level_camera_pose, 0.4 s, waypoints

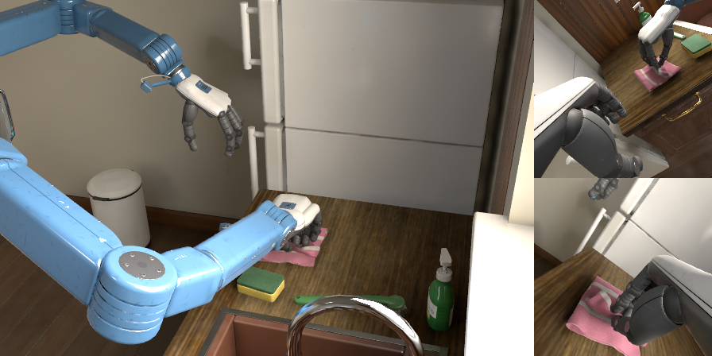R 15 966 1299, 10 94 33, 27 -34 90, 0, tips 21 50 176, 30 71 178, 5 68 177, -18 70 173, -39 73 155. L -184 832 1550, 0 100 0, -95 0 30, 80, tips 21 -16 177, 30 -117 178, 5 -117 178, -18 -118 173, -39 -121 155. Camera 1001, -2 52 86, 100 4 0
R504741575510594533527466590000t500500500i500500500m500500500r500500500l500500500 L454708638500600500405500530080t500500500i500500500m500500500r500500500l500500500

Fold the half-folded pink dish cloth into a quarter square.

R504742574509594533527466590011t500500501i500515502m500514501r500514500l500510499 L454708638500600500405500530079l500501500
